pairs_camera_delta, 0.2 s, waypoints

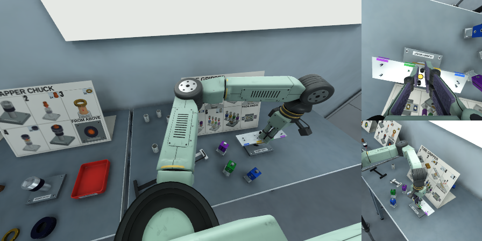R 384 73 538, 0 67 74, -91 31 -28, 14. Base. Head -12 48. Camera 543, 0 -67 -74

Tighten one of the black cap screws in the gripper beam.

position x=+0 y=-1 z=+1 rotation rx=+0.0 ry=-17.4 rz=-19.3 | base forward=+0 left=+0 turn_left=+0.0 | head pan=-0.1 tilt=+0.0
